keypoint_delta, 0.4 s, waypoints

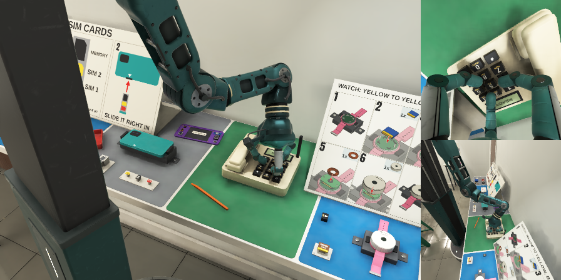R 169 695 789, 0 100 0, -6 0 100, 30, tips 0 -25 136, 20 12 136, -19 11 136. Base. Camera 734, 0 61 79, 100 0 0

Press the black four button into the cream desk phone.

R499483496502500509509499500t500501501i499499500m499500500 B500500500
